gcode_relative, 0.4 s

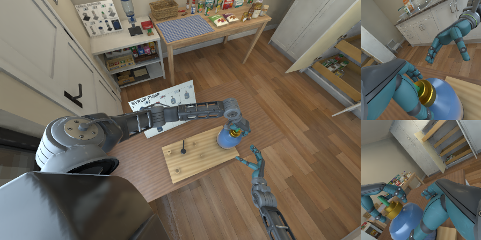R 569 -53 983, 6 96 -28, 100 -6 0, 96, tips 15 -12 123, 21 106 124, 4 106 125, -13 107 122. L 600 65 1005, -2 1 -100, -64 76 1, 77, tips 15 0 125, 24 -93 126, 6 -93 126, -10 -40 65. Base. Camera 196 50 1668, 25 36 -90, 82 -58 0

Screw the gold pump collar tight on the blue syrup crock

T2 G91 G1 X-0.4 Y1.0 Z0.6 A0.3 B-0.4 C46.9 S72.6
T2 M100 (thumb) 0.1 -3.2 0.1
T2 M100 (index) 0.1 0.2 -0.1
T2 M100 (middle) 0.0 2.7 0.1
T2 M100 (ring) 0.0 0.1 1.5
